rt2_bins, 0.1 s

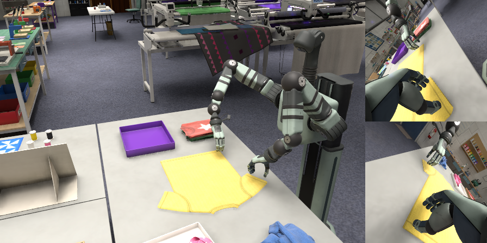R 444 -130 44, 0 0 -100, 16 99 0, 38, tips 13 16 104, 17 67 105, 4 67 105, -10 69 102. L 368 147 44, 0 1 -100, -50 86 0, 46, tips 13 -11 104, 17 -71 105, 4 -68 105, -10 -69 102. Base. Camera 1045 1186 893, -26 -86 -44, -95 30 -3

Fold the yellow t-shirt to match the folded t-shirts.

0 128 128 123 128 128 128 110 128 128 128 128 128 128 128 128 128 128 128 128 127 128 124 128 128 128 108 128 128 128 128 128 128 128 128 128 128 128 128 128 128 128
